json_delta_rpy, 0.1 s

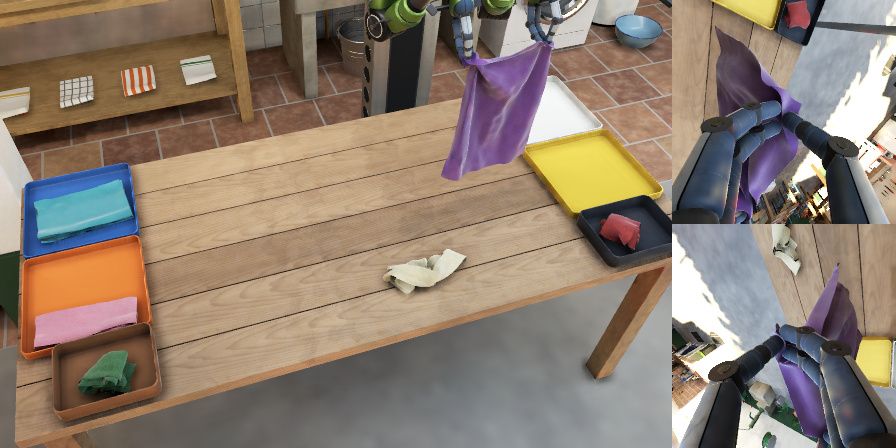R 568 -120 524, 55 0 -84, -81 26 -53, 0, tips 0 -9 146, 12 4 148, -12 4 147. L 568 101 524, 53 0 -85, 82 26 51, 0, tips 0 7 145, 12 -12 146, -12 -10 147. Base. Camera 1767 -832 1393, -64 20 -74, 30 95 0

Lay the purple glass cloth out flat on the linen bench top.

{}
